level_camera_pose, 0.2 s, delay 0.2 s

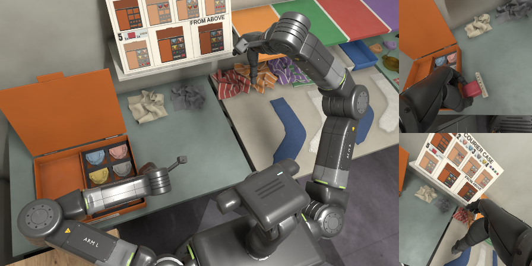R 173 595 589, 0 100 0, -34 0 94, 96, tips 15 -12 123, 21 106 124, 4 106 125, -13 107 122, -28 104 102. L -84 991 382, 19 98 -3, 64 -15 -75, 18, tips 15 -24 124, 16 -69 125, 7 -45 63, -10 -42 56, -22 -41 51. Base. Camera 1901, 6 86 51, 100 -7 0
R543649397500600500466500594096t500500500i500500500m500500500r500500500l500500500 L479748346519598497564485425018t500500500i500500500m500500500r500500500l500500500 B500500500

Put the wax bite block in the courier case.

L466747340521597491546482413002t504476493i503525491r500499499l501501501
